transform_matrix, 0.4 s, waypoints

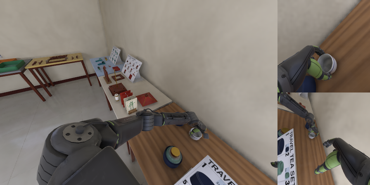R 414 -227 332, 3 1 -100, 84 55 3, 92, tips 15 -7 125, 24 100 126, 7 100 126, -10 40 66, -22 39 59. L 631 4 42, 2 0 -100, -86 50 -2, 73, tips 15 -2 124, 24 -90 125, 6 -90 125, -10 -40 66, -21 -39 59. Base. Camera 86 58 694, 56 55 -61, 70 -72 0
right matrix: -0.549 0.835 0.026 0.414 0.836 0.549 0.006 -0.227 -0.010 0.025 -1.000 0.332; gripper: 0.092; thumb: 0.015 -0.007 0.125; index: 0.024 0.100 0.126; middle: 0.007 0.100 0.126; ring: -0.010 0.040 0.066; little: -0.022 0.039 0.059
left matrix: -0.504 -0.863 0.023 0.631 -0.864 0.504 -0.004 0.004 -0.008 -0.022 -1.000 0.042; gripper: 0.073; thumb: 0.015 -0.002 0.124; index: 0.024 -0.090 0.125; middle: 0.006 -0.090 0.125; ring: -0.010 -0.040 0.066; little: -0.021 -0.039 0.059
base: 0.000 0.000 0.000

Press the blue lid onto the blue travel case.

right matrix: -0.562 0.827 0.028 0.414 0.827 0.562 0.004 -0.227 -0.012 0.025 -1.000 0.332; middle: 0.007 0.101 0.126; little: -0.021 0.039 0.059
left matrix: -0.504 -0.863 0.024 0.631 -0.864 0.504 0.007 0.004 -0.019 -0.017 -1.000 0.042; gripper: 0.055; thumb: 0.016 -0.026 0.123; index: 0.023 -0.077 0.125; middle: 0.006 -0.077 0.124; ring: -0.010 -0.040 0.061; little: -0.020 -0.039 0.056
base: -0.001 0.000 -0.001
